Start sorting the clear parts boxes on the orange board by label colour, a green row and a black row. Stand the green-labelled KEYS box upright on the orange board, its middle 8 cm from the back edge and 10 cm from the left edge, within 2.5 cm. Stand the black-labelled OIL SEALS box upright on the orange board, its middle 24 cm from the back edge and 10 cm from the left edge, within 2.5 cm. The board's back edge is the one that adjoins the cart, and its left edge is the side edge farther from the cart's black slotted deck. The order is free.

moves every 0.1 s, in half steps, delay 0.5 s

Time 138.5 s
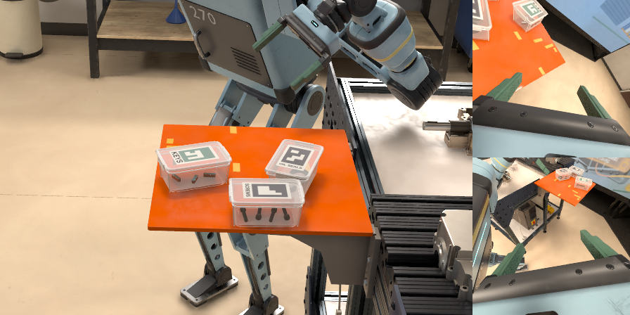C528 R452627713547558433434473430110e382654772 L527649621428561467437463569110e611674667

hold
L503502486499498499500
L506506463497494494500
L510508439496488490500
L516512420493482487500
L521512410490478484500
L521512407490474482500
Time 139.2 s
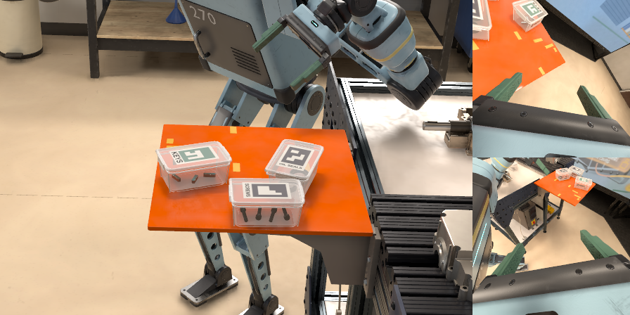C528 R452627713547558433434473430110e382654772 L527649621428561466437463568110e611674667

L521512404490472482500
L521512404489474480500
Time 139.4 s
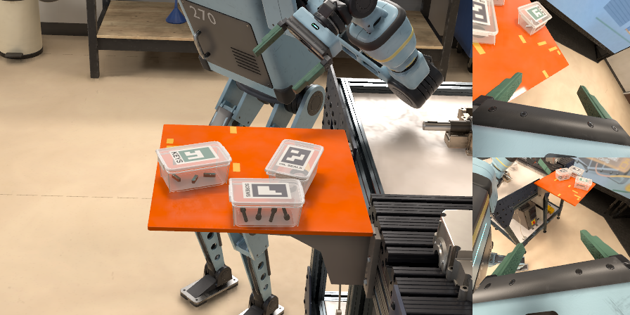C528 R452627713547558433434473430110e382654772 L528650616431562464434466567110e611673666

L521512410487474481500
L521510415490476484500
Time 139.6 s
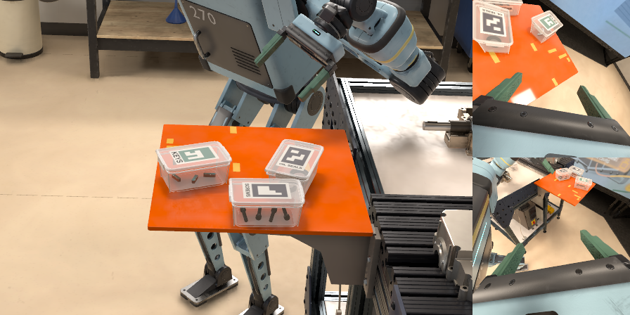C528 R452627713547558433434473430110e382654772 L530651607437565457428471563110e611669665

L518508424492480486500
L515506435493486490500
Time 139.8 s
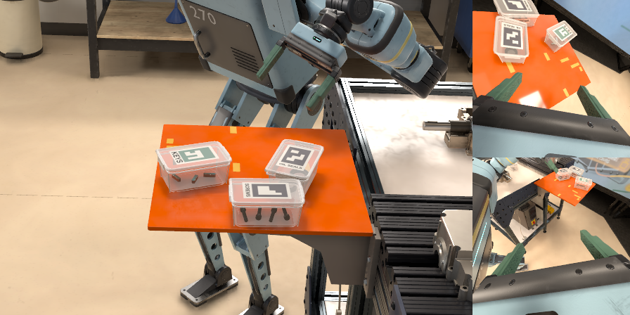C528 R452627713546558433434473430110e382654772 L532652596446567449420479556110e611665662

L512506449494490491500
L509506463497492494500
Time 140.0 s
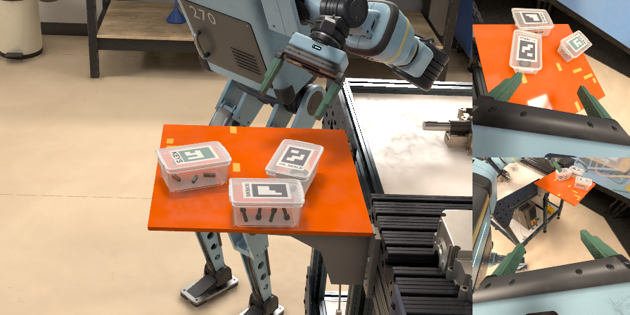C528 R452627713546558433434473430110e382654772 L534654586456569442414487549110e610659659

L504504479497494497500
L500500492
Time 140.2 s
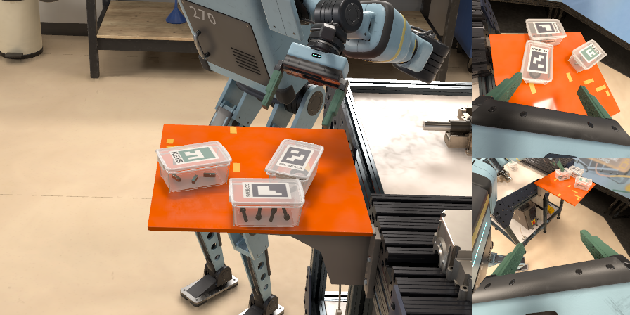C528 R452627713546558433434473430110e382654772 L537655577466569436409493542110e609654657

hold
hold
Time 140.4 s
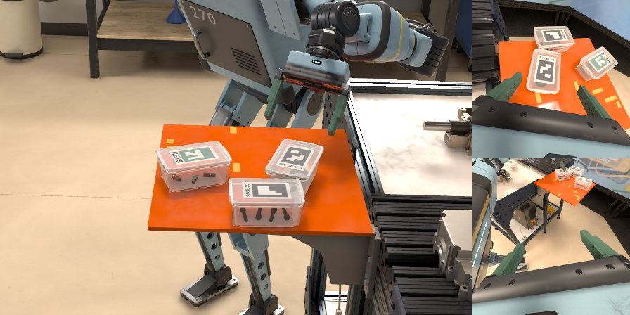C528 R452627713547558433434473430110e382654772 L538655570471568433407498538110e608649655

L500502497
L496516487500498500500
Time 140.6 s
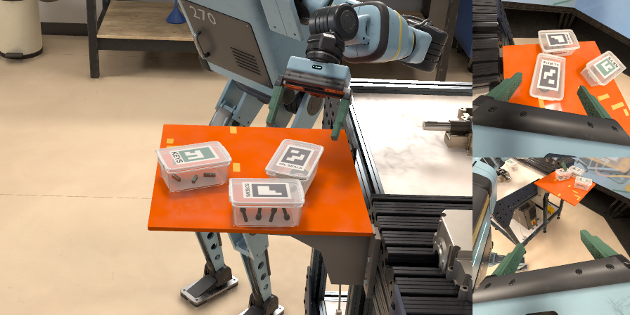C528 R452627713547558433434473430110e382654772 L539656567474568432406500535110e607646654

L492534477
L489548472501496501500
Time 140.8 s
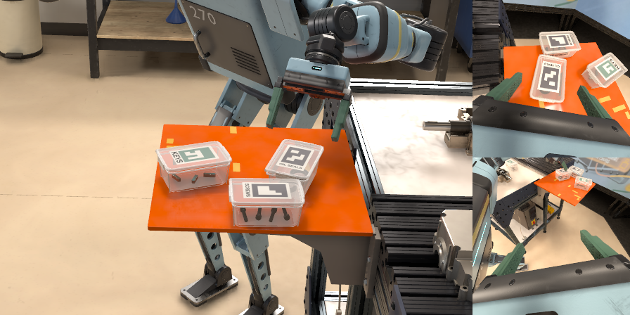C528 R452627713547558433434473430110e382654772 L539656566475568431406500534110e607646653

L489554469501496501500
L490550473
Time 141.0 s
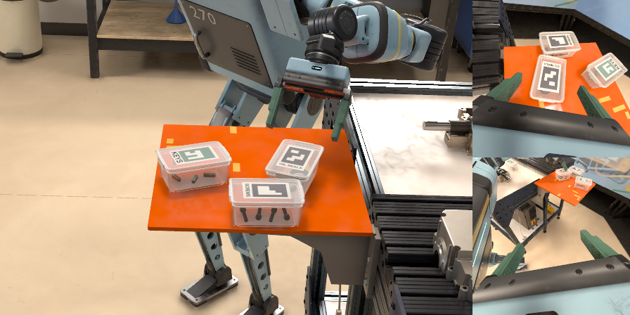C528 R452627713547558433434473430110e382654772 L539656566475568431406500534110e607646653

L493544479
L494534486
